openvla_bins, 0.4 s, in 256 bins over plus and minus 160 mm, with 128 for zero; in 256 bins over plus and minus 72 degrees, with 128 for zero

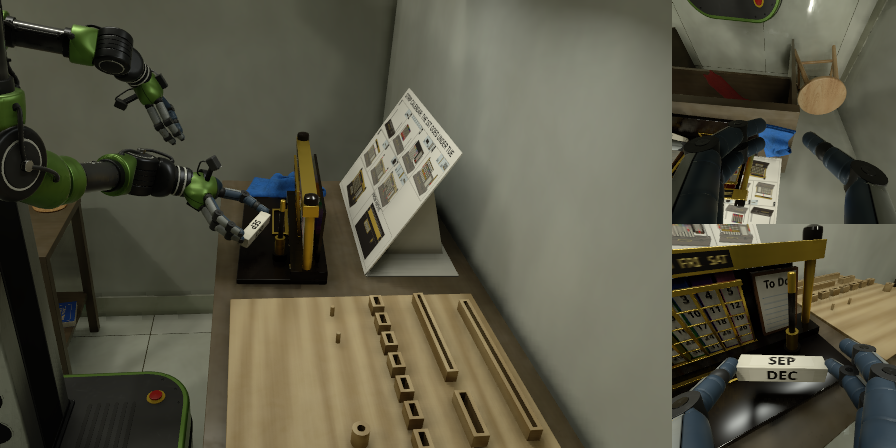R -171 -6 1134, 84 54 -4, -30 41 -86, 101, tips 0 -58 146, 12 67 147, -12 52 148. L -376 -216 1340, 40 77 49, -13 -48 87, 39, tips 0 29 145, 12 -28 146, -12 -28 147. Base. Camera 1423, 7 -87 -48

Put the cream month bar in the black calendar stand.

146 109 186 121 106 105 174 128 128 128 128 128 128 128 128 128 128 128 128 128 128 128 80 128 128 128 128 128 128 128 128 128 128 128 128
